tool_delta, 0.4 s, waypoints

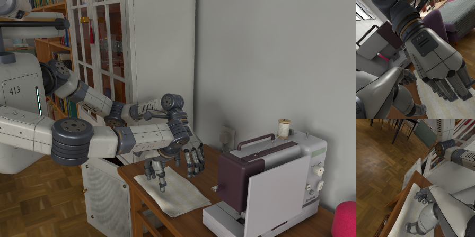R -66 469 788, 3 100 3, -51 -1 86, 65, tips 15 7 124, 21 86 126, 4 87 126, -13 87 122, -27 88 109. L 21 448 837, 0 100 -1, -50 1 87, 66, tips 15 -6 124, 21 -87 125, 4 -87 125, -13 -88 122, -27 -88 109. Camera 512, 0 32 95, 100 0 0

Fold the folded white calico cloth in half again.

R502501531499501500500t500500500i500500500m500499499r500500500l500501500 L500500500500500500501t500500500i500500500m500500500r500500500l500498499
